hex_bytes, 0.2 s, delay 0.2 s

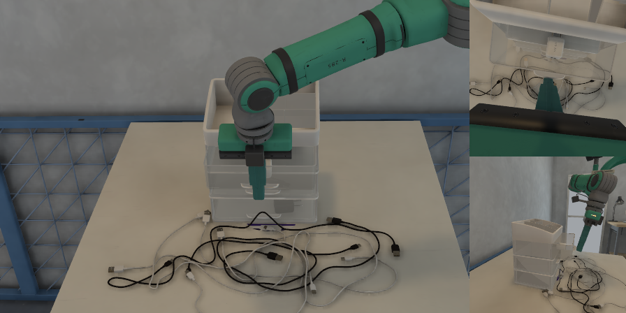R 6 749 1014, 2 97 24, 100 0 -8, 0. Camera 905, -3 55 84, 100 5 0

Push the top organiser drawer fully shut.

86D8078107FF800804FFA
